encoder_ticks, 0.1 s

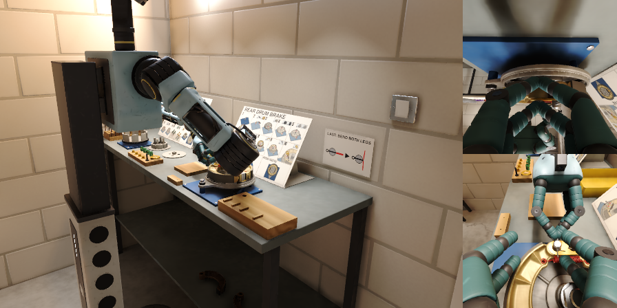R joints 28 44 -58 109 91 -48 33, 375 9 118, -4 83 -56, 100 4 0, 54, tips 19 -35 131, 19 35 131, -19 35 131, -19 -35 131. L joints 45 55 -78 105 -75 38 26, 403 66 83, 3 -77 -64, 100 4 0, 0, tips 19 5 131, 19 -7 132, -19 -5 131, -19 2 129. Torso joints 815. Base. Camera -309 -1103 527, 54 79 -29, 82 -57 0
2370,2545,1392,3293,3080,1501,2425,54,19,-35,131,19,35,131,-19,35,131,-19,-35,131,2556,2677,1163,3247,1193,2476,2340,0,19,5,131,19,-7,132,-19,-5,131,-19,2,129,815,0,0,2048

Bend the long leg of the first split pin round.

2372,2534,1388,3288,3072,1502,2431,54,19,-35,131,19,35,131,-19,34,131,-19,-35,131,2559,2671,1158,3244,1184,2476,2349,0,19,-2,128,19,4,128,-19,3,127,-19,-4,127,814,0,0,2048
